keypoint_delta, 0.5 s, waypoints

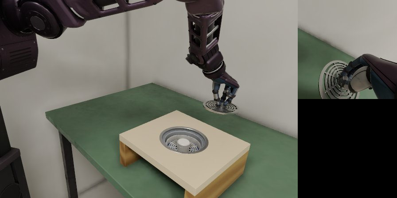R 241 287 654, 1 100 1, 94 -1 34, 7, tips 12 30 104, 21 49 106, 4 51 105, -8 35 48, -18 35 43. Base. Camera 437, 1 40 92, 100 -3 0

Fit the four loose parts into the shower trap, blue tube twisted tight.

R410499400504500500489501500t503517493i497490496m500492496r500500500l500500500
